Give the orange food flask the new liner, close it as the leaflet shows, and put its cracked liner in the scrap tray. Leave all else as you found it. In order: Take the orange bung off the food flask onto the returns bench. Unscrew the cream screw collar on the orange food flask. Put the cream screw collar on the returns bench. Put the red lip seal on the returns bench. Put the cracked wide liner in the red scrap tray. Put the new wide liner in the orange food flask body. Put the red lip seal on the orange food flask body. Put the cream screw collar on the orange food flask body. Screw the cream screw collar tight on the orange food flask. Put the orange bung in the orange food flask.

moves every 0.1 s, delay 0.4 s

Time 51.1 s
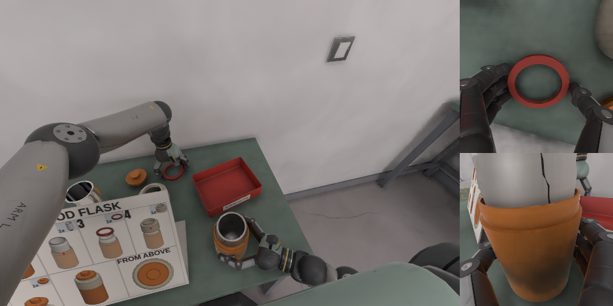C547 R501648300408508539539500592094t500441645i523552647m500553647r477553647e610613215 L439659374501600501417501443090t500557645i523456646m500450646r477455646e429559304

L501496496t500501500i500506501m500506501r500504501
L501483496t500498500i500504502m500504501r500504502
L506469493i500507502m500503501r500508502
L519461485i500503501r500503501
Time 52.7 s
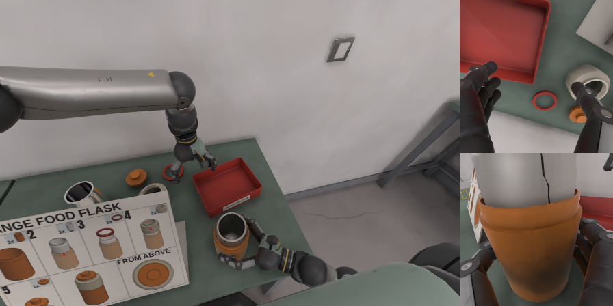C547 R502648300408508539539500592094t500441645i523552647m500553647r477553647e610613214 L471626345500600501418500443103t500561645i523439647m500441647r477439647e419528299

L530490449e514494500
L526494451e515497501
L522500457
L514507469
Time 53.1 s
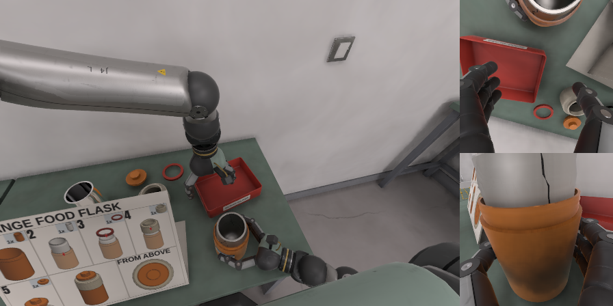C547 R502648300408508539539500592094t500441645i523552647m500553647r477553647e610613215 L487617325500600501418500443106t500563645i523439647m500440647r477439647e424519297

L507511481
L502507492
hold
hold
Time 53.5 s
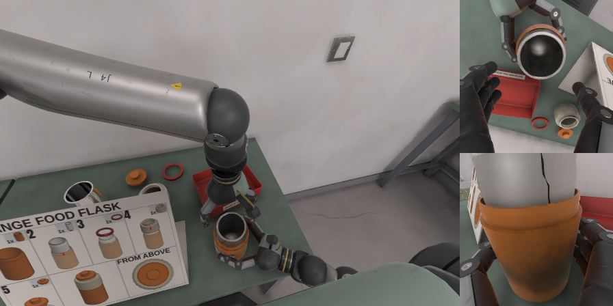C547 R501648300408508539539500592094t500441645i523552647m500553647r477553647e610613215 L499615305500600501418500443106t500563645i523439647m500439647r477439647e431517297

hold
L501508499t500497500i500502500m500502500r500502500
L501517499t500493500i500505500m500505500r500506500
L500518499t500490500i500509500m500509500r500509500
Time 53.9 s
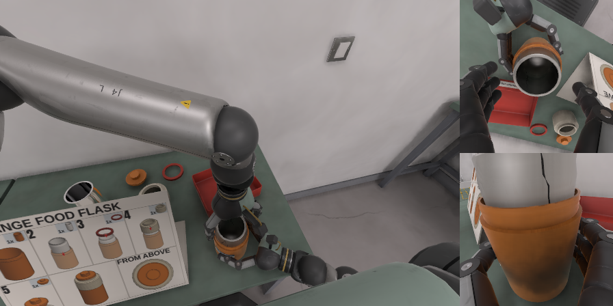C547 R501648300408508539539500592094t500441645i523552647m500553647r477553647e610613215 L501618300500600500418500443106t500563645i523439647m500439647r477439647e433519298

L499515499t500489500i500511500m500511500r500511500
L499509498i500511500m500511500r500512500
Lt500494500i500511500m500511500r500512500
Lt500497500i500509500m500504500r500505500
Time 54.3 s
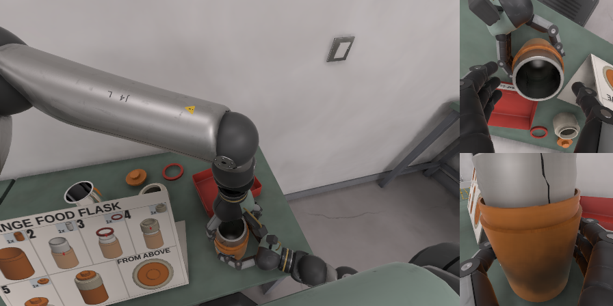C547 R501648300408508539539500592094t500441645i523552647m500553647r477553647e610613215 L502622300500600500418500443102t500561645i523440647m500441647r477441647e434522299

L500499499t500507500i500504500m500499500r500505500
Lt500503500i500499500m500501500r500501500
Lt500495500i500501500m500504500r500504500
L499497499t500483499i500507499m500510499r500508499
